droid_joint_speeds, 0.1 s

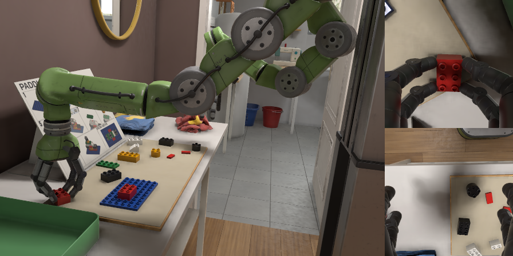R joints 21 -42 68 90 111 159 -1, 347 -300 148, 0 0 -100, 0 100 0, 126, tips 18 -74 147, 18 74 147, -18 74 147, -18 -74 147. L joints 7 43 -12 62 143 113 11, 618 259 34, 0 0 -100, 58 82 0, 28, tips 18 22 146, 18 -22 146, -18 -22 146, -18 22 146. Torso joints 809. Base. Camera 167 985 433, 18 -95 -26, -98 -20 6

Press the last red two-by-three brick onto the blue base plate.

[0.01, -0.01, 0.00, 0.01, 0.00, 0.00, 0.00, 0.00, 0.000, 0.000, 0.000, 0.000, 0.000, 0.000, 0.000, 0.000, 0.000, 0.000, 0.000, 0.000, -0.01, -0.13, 0.10, 0.28, -0.20, 0.37, -0.18, 0.92, 0.000, -0.063, -0.041, 0.000, 0.078, -0.054, 0.000, 0.068, -0.062, 0.000, -0.067, -0.063, 0.000, 0.000, 0.000, 0.00]
